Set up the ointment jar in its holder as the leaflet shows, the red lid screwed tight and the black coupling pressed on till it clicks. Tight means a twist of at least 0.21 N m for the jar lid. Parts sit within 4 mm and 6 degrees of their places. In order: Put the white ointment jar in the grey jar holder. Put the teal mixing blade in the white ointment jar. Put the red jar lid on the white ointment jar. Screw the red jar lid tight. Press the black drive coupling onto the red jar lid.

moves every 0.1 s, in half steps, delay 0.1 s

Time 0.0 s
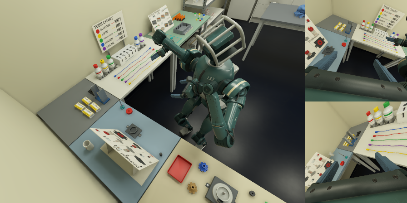C552 R477700530412539471490544589110e498631495 L520666400429551550554492584110e578695328

hold
B502498502
B507494507
B515489513
B524483520
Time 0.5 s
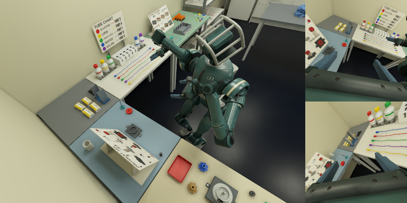C552 R474700529413539470489544589110e496631494 L519665399429551549553493585110e578695329

B531478526
B537473531
B541470535
B545467539
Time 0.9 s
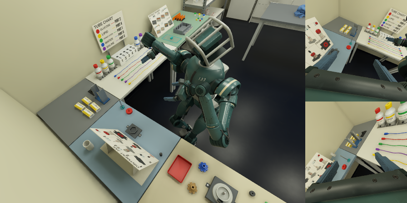C552 R451700520415539464482544588110e479631488 L506665394425551543546492589110e572695329

B548466541
B549465542
B549465542
B548466541
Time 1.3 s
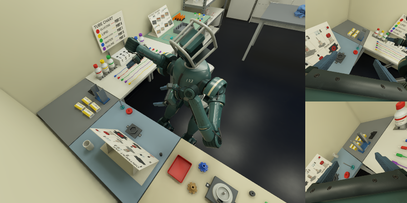C552 R419700504421539454472544585110e451631475 L489666385421551533535492594110e562695328

B545468538
B541471535
B535474531
B529479525
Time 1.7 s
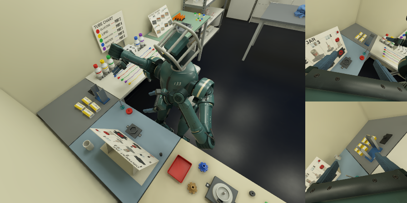C552 R392700486426539445463544582110e426631460 L474666375418551525524492597110e553695326

B522483519
B514489512
B507495506
hold
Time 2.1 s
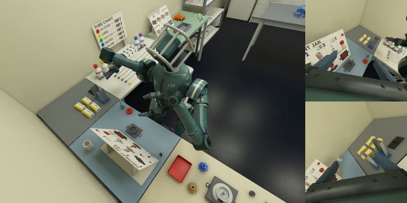C552 R380700476429539442459544580110e413631451 L467666370416551521519492598110e548695325

hold
hold
hold
hold
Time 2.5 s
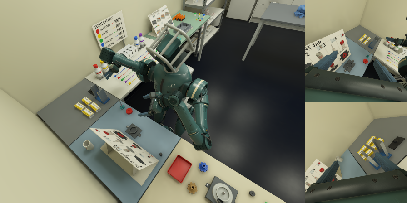C552 R380700476429539442459544580110e413631451 L468665370416551520519492598110e548695325

hold
R485500489504484499500e511484512 L500498494499488494500
R467500475508466500476e521470528 L501498485497476486500
R448502455513448501500e520470532 L502502475496464476500
R437506437515438502500e501494514 L503512462497456472500
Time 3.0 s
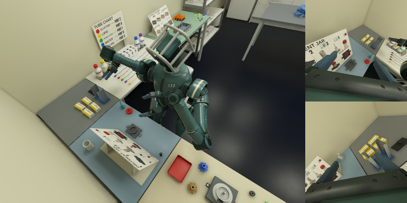C552 R377700473436541435449542576110e415628453 L468665368417555513511493599110e547691324

R435514421517440504500e486518487 L507528445499452469500
R443524413517446504500 L512546433501452469500e526450498
R452530407516456504500 L522558424503454470500e554456495
R459534403516462506500 L532564420506456474500e557476496
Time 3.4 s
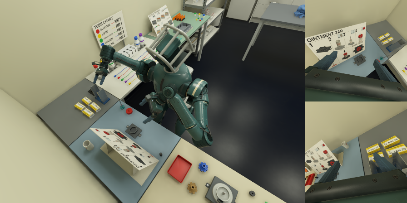C552 R364703458467549419421533552097e413630452 L469671358431571487476495597110e547680324

R467538399514468507500 L538566422506460476500e553494497
R471542398514474507500 L544566427507464478500e553500499
R477544399512480507500e502542434 L553562433508468482500e556508501
R483546397512482507500e507544430 L559560438508470484500e556518503
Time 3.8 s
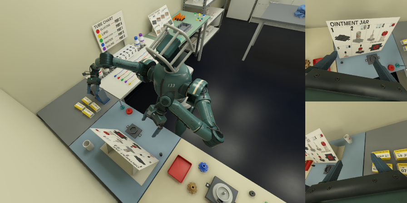C552 R356711437485556419409525533086e411637442 L477685342451583473448497585110e559677324

R489548398512486507500 L560558442508474484500
R491550399512490507500 L557552449509476485500
R496550402512494507500 L544538462506482490500
R502552401512496507500 L529526474502486493500
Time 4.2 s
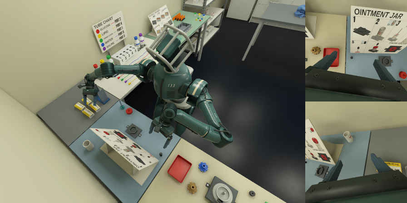C552 R354719418491562422405518525086e414645429 L487695331465589470434499575110e571681324

R506552402513498509500 L514512488501494496500
R510554401513502509500
R517552403512506507500e552540436
R522552406512508507500e555542439
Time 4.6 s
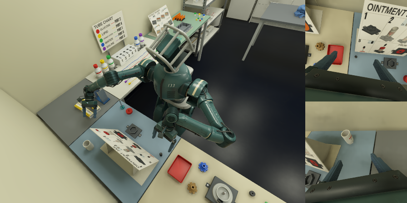C552 R355732394489569428403509524086e421653416 L493700326471591470428500569110e574682325

R527552409512510507500e559536446
R531550416512510507500e557528457
R526538438510510506500 L500500500
R519526458507508504500
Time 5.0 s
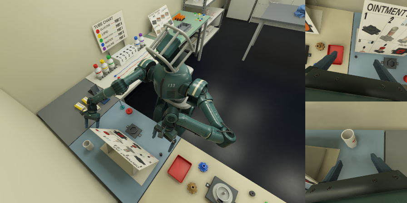C552 R359741377482574435405504530086e433660405 L493700326471591470428500569110e574682325

R507512480
hold
hold
R500500502
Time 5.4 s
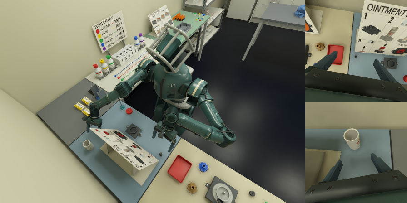C552 R363746369478576439406500534086e437663402 L493700326471591470428500569110e574682325

hold
hold
hold
R495506487504498499500
R489516474507498496500
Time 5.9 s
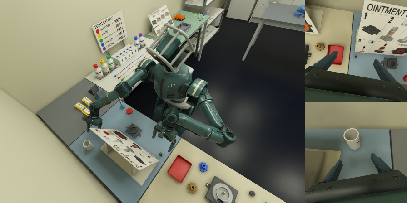C552 R363746369478576439406500534086e437663402 L493700326471591470428500569110e574682325

R483528457513498495500
R478532446516496496500
R478528444512496497500
R479520450508498498500
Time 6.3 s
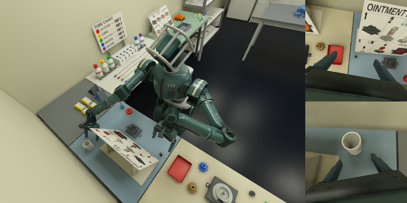C552 R359752359482582446405500531086e434669402 L493700326471591470428500569110e574682325

R482514451504500499500
R482510453502500500460
R486506458500500500460
R488504468498500500460
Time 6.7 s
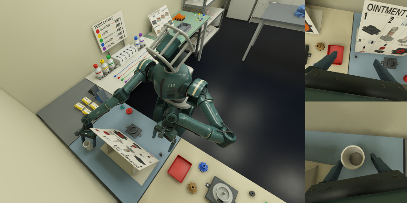C552 R356755349484584448405500531080e429678403 L493700326471591470428500569110e574682325

R494502483498500500460
R499502494500502500460
R500500498500500502460
R502500500500500500490
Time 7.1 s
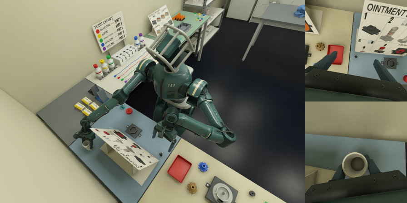C552 R355755346483584448405500531051e427682405 L493700326471591470428500569110e574682325

R500500500498500500490
R500500500498500500490
R500500500500500500500
hold
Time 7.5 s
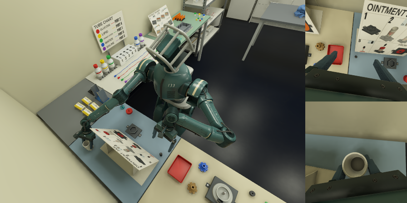C552 R355755346483583447405500531051e427682404 L493700326471591470428500569110e574682325

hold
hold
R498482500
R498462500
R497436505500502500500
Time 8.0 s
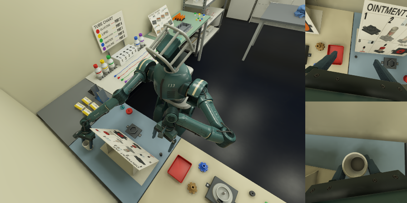C552 R354753346483584448405500531051e427681404 L493700326471591470428500569110e574682325

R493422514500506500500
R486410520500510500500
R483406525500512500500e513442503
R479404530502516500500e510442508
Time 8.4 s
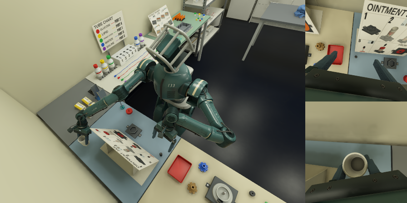C552 R352736349480583448407500536050e430672404 L493700326471591470428500569110e574682325

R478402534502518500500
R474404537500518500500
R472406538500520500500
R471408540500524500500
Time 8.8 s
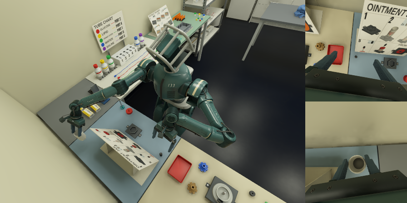C552 R347716356474583451412500548044e432660405 L493700326471591470428500569110e574682325

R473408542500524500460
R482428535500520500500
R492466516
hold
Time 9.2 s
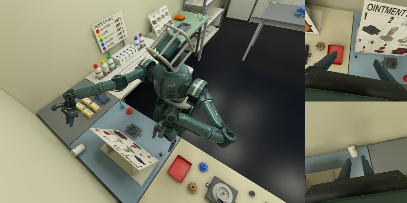C552 R343699364467583456420501561026e433653408 L493700327471591470428500569110e574682325

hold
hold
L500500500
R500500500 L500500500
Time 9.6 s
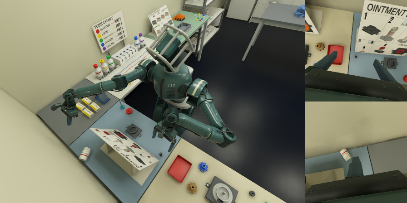C552 R343699364467584456420500561000e433653408 L493700326471591470428500569110e574682325

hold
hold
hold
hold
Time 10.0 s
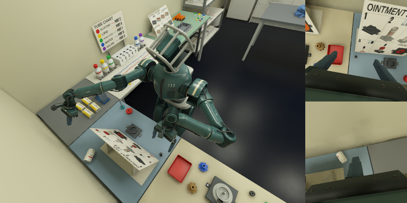C552 R343699364467584456420500561000e433653408 L493700326471591470428500569110e574682325

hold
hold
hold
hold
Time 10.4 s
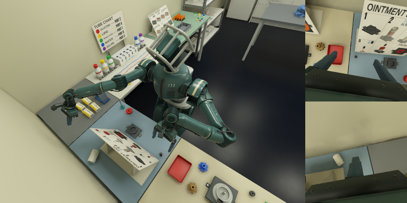C552 R343699364467584456420500560000e433653408 L493700326471591470428500569110e574682325

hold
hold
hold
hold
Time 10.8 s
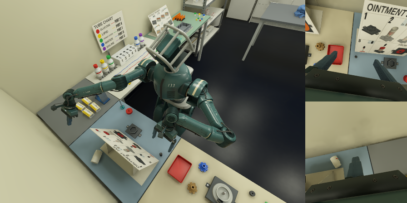C552 R343699364467584456420500560000e433653408 L493700326471591470428500569110e574682325

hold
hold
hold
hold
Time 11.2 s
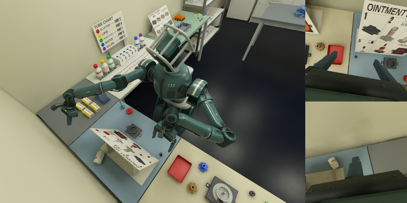C552 R343699364467584456420500560000e433653408 L493700326471591470428500569110e574682325

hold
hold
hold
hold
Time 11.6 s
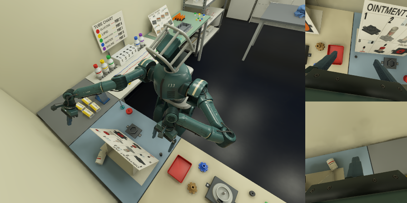C552 R343699364467584456420500560000e433653408 L493700326471591470428500569110e574682325

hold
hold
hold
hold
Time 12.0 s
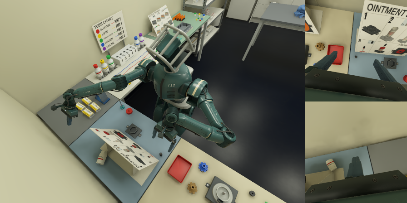C552 R343699364467584456420500560000e433653408 L493700326471591470428500569110e574682325

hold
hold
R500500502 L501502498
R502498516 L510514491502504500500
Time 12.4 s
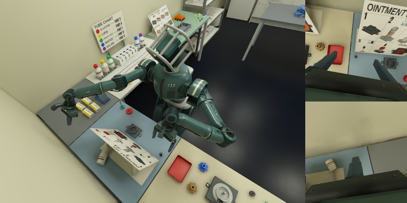C552 R343699364467584456420500560000e433653408 L493700326471591470428500569110e574682325

R504494534502498500540 L524530480502506500500
R507488560503496497540 L541550467504512499500
R510486580503494497540 L556566459506516499462
R514484591503494497540 L568570460506518499500
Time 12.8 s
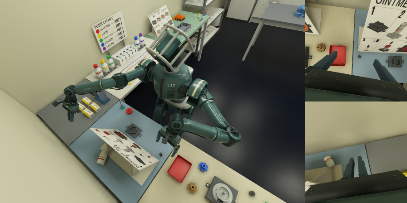C552 R343698373469584457419500559016e434650409 L499708321470592474433499574110e582685327

R520484596503494497540 L578570464506520499500
R524482595503494497540 L586562474506520499500
R527482594503492497540 L595556483507520496500
R535482590505492497538 L601548491507522496500
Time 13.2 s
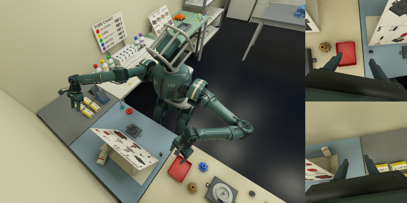C552 R347694393472586457417500555052e437642412 L516722315468593482444496583077e602687338

R541482589505492497500 L605540499507522496500
R550482586505492497500e526460522 L611532507507520496500
R555482581503494497500 L611524514507520494500
R560482574503494497500 L613516517507522494500
